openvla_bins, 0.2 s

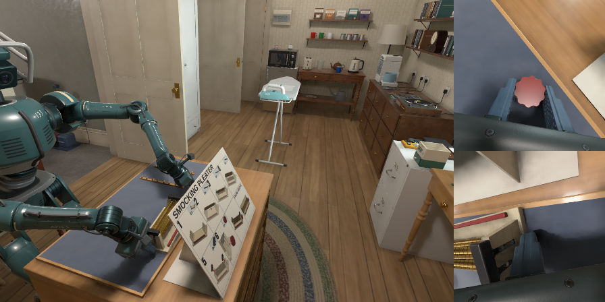R -246 316 829, 32 64 70, -21 77 -61, 0. L -128 164 1163, 57 58 59, 41 42 -81, 38. Base. Camera 1534, 2 -89 -45

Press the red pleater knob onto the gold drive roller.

128 128 128 128 128 128 0 128 122 125 125 126 130 64 128 128 128
